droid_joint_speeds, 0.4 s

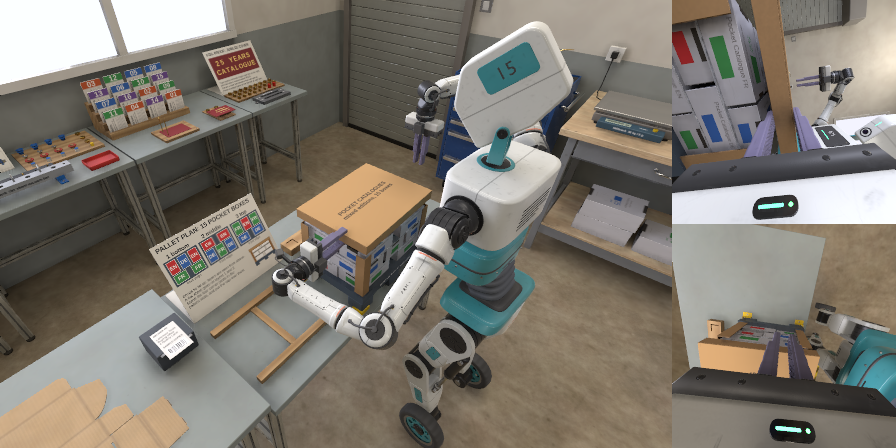R joints 137 31 -119 105 -52 81 145, 404 -136 387, 0 0 -100, -100 -9 0, 15. L joints -10 55 16 88 -35 95 2, 356 311 308, 10 -100 -1, 0 -1 100, 34. Torso joints 384. Base. Camera -297 962 1122, 56 -53 -64, -69 -72 0

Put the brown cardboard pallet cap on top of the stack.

[0.00, 0.00, 0.00, 0.00, 0.00, 0.00, 0.00, 0.88, 0.03, -0.01, -0.03, -0.03, -0.02, 0.03, -0.04, 1.00, 0.000, 0.000, 0.000, 0.000]
